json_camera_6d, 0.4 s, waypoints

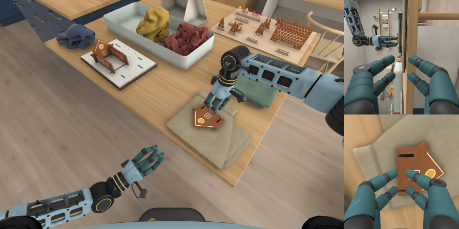R 177 -32 661, -8 62 78, -77 46 -44, 14, tips 18 -15 131, 19 15 131, -19 15 131, -19 -15 131. L -54 145 583, 77 -52 37, 0 57 82, 23, tips 19 20 131, 19 -20 131, -19 -20 131, -19 19 131. Base. Head 0 55. Camera 580, 0 -57 -82
{"right": {"position": [0.177, -0.032, 0.661], "rotation": [0.635, 0.634, -0.443, -0.769, 0.461, -0.443], "gripper": 0.014, "thumb": [0.018, -0.015, 0.131], "index": [0.019, 0.015, 0.131], "middle": [-0.019, 0.015, 0.131], "ring": [-0.019, -0.015, 0.131]}, "left": {"position": [-0.054, 0.145, 0.583], "rotation": [0.634, 0.636, -0.441, -0.004, 0.573, 0.820], "gripper": 0.023, "thumb": [0.019, 0.020, 0.131], "index": [0.019, -0.020, 0.131], "middle": [-0.019, -0.020, 0.131], "ring": [-0.019, 0.019, 0.131]}, "base": [0.000, 0.000, 0.000], "head": [0.000, 0.961]}

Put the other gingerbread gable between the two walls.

{"right": {"position": [0.179, -0.019, 0.679], "rotation": [0.635, 0.636, -0.439, -0.768, 0.457, -0.449], "gripper": 0.014, "thumb": [0.018, -0.015, 0.131], "index": [0.019, 0.015, 0.131], "middle": [-0.019, 0.015, 0.131], "ring": [-0.019, -0.015, 0.131]}, "left": {"position": [-0.054, 0.145, 0.584], "rotation": [0.633, 0.636, -0.440, -0.005, 0.573, 0.820], "gripper": 0.023, "thumb": [0.019, 0.019, 0.131], "index": [0.019, -0.020, 0.131], "middle": [-0.019, -0.020, 0.131], "ring": [-0.019, 0.019, 0.131]}, "base": [0.000, 0.000, 0.000], "head": [-0.002, 0.960]}
